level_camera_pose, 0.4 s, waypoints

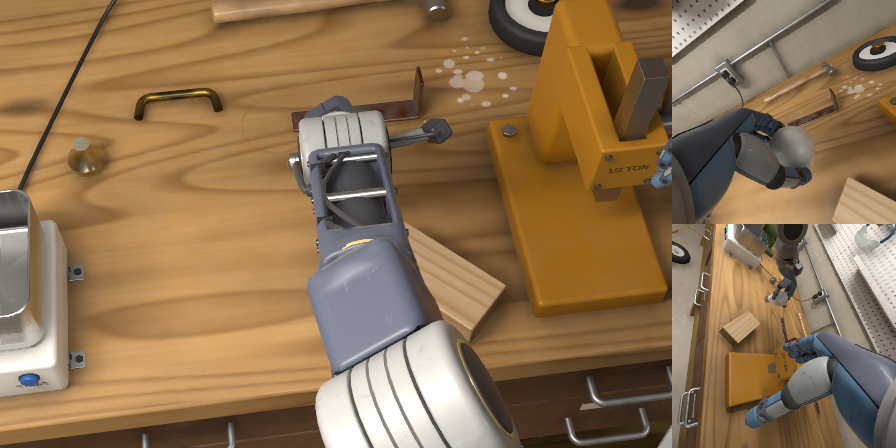R 346 806 526, 0 100 0, -80 0 60, 81, tips 13 -10 103, 18 89 104, 3 89 105, -11 90 102. L 34 921 660, 29 95 14, 43 0 -90, 50, tips 12 -9 104, 17 -71 105, 3 -72 105, -11 -67 102. Camera 1082, 1 85 53, 100 -1 0
R586701381500600500420500560081t500500500i500500500m500500500r500500500 L509730415529595514543500410050t500500500i500500500m500500500r500500500

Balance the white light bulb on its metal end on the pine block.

L524731401556578527543500410035t501483498i499510499m500507499r500502500
